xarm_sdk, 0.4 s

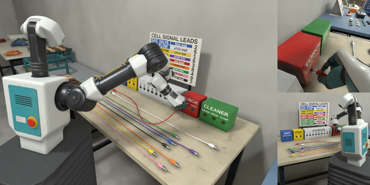R 471 -566 58, 43 -24 -87, -49 -87 -1, 2, tips 16 35 124, 16 60 126, 6 45 62, -10 43 56, -22 42 51. Base. Camera -508 -605 587, 87 27 -42, 30 -95 1
arm.set_servo_cartesian([471.0, -566.3, 57.8, -179.6, -29.7, -29.6])
arm.set_gripper_position(22)
arm.move_thumb(16.5, 34.9, 124.4)
arm.move_index(15.5, 60.0, 125.5)
arm.move_middle(6.5, 44.8, 62.4)
arm.move_ring(-9.7, 43.2, 55.7)
arm.move_little(-22.1, 41.9, 51.0)
base.move(0.0, 0.0, 0.0)

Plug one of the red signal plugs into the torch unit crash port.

arm.set_servo_cartesian([474.9, -564.3, 58.9, -180.1, -29.5, -32.3])
arm.set_gripper_position(0)
arm.move_thumb(21.4, 72.0, 104.4)
arm.move_index(23.6, 23.6, 104.3)
arm.move_middle(6.5, 44.8, 63.4)
arm.move_ring(-10.7, 43.2, 56.7)
arm.move_little(-21.5, 41.2, 51.3)
base.move(0.1, 0.1, 0.0)
